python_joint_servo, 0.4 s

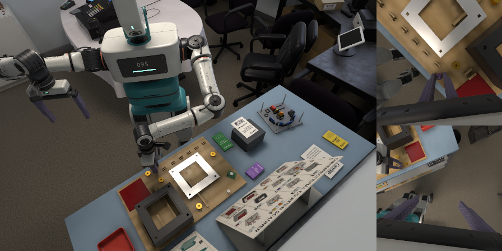R joints 124 68 -89 119 -62 112 -124, 330 -304 306, 0 0 -100, -1 -100 0, 128. L joints 75 10 -86 84 -105 90 -20, 450 -10 30, 0 0 -100, 100 -6 0, 24. Torso joints 396. Base. Camera 947 166 930, -63 0 -78, 9 99 -7
right.servo_j([2.166, 1.191, -1.555, 2.071, -1.084, 1.950, -2.157])
right.gripper.move(0.128)
left.servo_j([1.313, 0.171, -1.497, 1.471, -1.825, 1.569, -0.344])
left.gripper.move(0.024)
torso.move(0.396)
base.move(0.000, 0.000, 0.000)

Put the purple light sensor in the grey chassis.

left.servo_j([1.312, 0.172, -1.498, 1.473, -1.826, 1.569, -0.343])
left.gripper.move(0.000)
